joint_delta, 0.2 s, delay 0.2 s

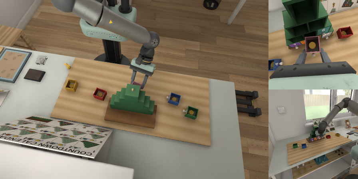R joints -1 57 66 116 -100 78 130, 458 322 96, 58 -14 -80, -23 -97 0, 47. Torso joints 476. Base. Camera 855 366 819, -45 -7 -89, -18 98 2

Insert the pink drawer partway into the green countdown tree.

R496507491485494495492498 B500500500
